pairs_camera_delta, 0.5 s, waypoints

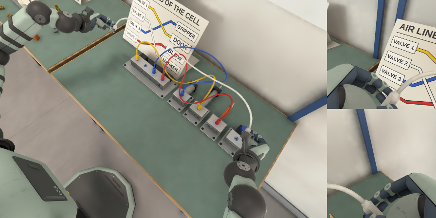R 276 82 572, 0 -48 88, 98 19 10, 11, tips 12 26 104, 20 49 106, 4 51 104, -8 37 46. L -220 -352 763, 76 21 62, 19 84 -52, 11, tips 12 -27 104, 20 -50 105, 5 -50 105, -9 -36 47. Base. Camera 738, 7 -45 -89

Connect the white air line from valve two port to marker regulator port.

R: position x=+23 y=+1 z=+23 rotation rx=+12.2 ry=+5.8 rz=+13.0 grip=-10 thumb thumb_x=+2 thumb_y=+15 thumb_z=-5 index index_x=-2 index_y=-9 index_z=-3 middle middle_x=+0 middle_y=-5 middle_z=-2 ring ring_x=+0 ring_y=+0 ring_z=+0 | L: position x=+74 y=+56 z=-5 rotation rx=+1.9 ry=+5.0 rz=-17.6 grip=-11 thumb thumb_x=+1 thumb_y=-21 thumb_z=-8 index index_x=-2 index_y=+10 index_z=-4 middle middle_x=+0 middle_y=+9 middle_z=-4 ring ring_x=+0 ring_y=+0 ring_z=+0 | base forward=+0 left=+0 turn_left=+0.0
